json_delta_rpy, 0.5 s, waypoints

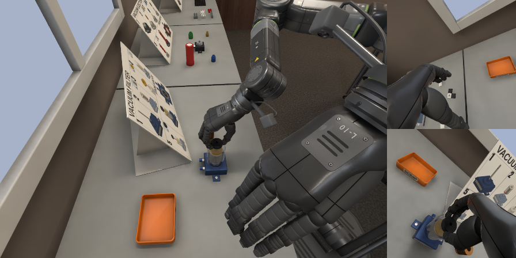R 509 -272 978, 0 0 -100, 94 -35 0, 24, tips 13 27 124, 25 66 125, 7 67 125, -10 43 56, -22 42 51. L 583 -15 1200, 0 0 -100, -100 0 0, 96, tips 15 12 123, 21 -106 124, 4 -106 125, -13 -107 122, -28 -104 102. Camera 716 47 1457, -26 -62 -74, -91 42 -3

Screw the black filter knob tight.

{"right": {"position": {"x": 0.3, "y": -0.5, "z": 0.6}, "rotation": {"roll": 0.0, "pitch": -0.4, "yaw": -3.3}, "grip": 0.10, "thumb": {"thumb_x": 2.0, "thumb_y": 9.2, "thumb_z": -2.3}, "index": {"index_x": -1.1, "index_y": -4.3, "index_z": -1.0}, "middle": {"middle_x": -1.5, "middle_y": -5.1, "middle_z": -2.0}, "ring": {"ring_x": -0.1, "ring_y": 0.3, "ring_z": -0.1}, "little": {"little_x": 0.4, "little_y": 0.0, "little_z": -0.1}}, "left": {"position": {"x": -0.1, "y": 0.1, "z": 0.4}}}
